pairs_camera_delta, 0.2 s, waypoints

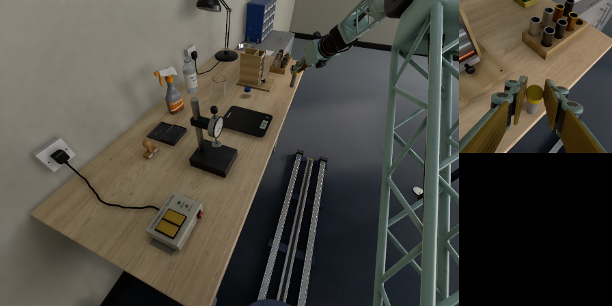R 369 -458 1072, -20 -3 98, 96 -21 19, 29. Base. Camera 607, 0 -66 -75

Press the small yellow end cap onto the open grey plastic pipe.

position x=+0 y=+0 z=+1 rotation rx=-0.2 ry=+0.0 rz=+0.0 grip=-29 | base forward=+0 left=+0 turn_left=+0.0
